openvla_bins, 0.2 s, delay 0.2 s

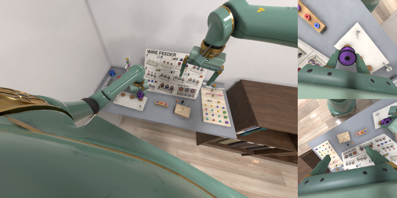R 202 -93 436, 0 54 84, -89 -38 24, 110. L -61 -29 693, 0 54 84, -96 23 -15, 48. Base. Head 27 57. Camera 641, 0 -54 -84

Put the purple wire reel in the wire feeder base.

128 128 128 128 128 128 255 128 133 137 128 128 128 87 128 128 128 128 128
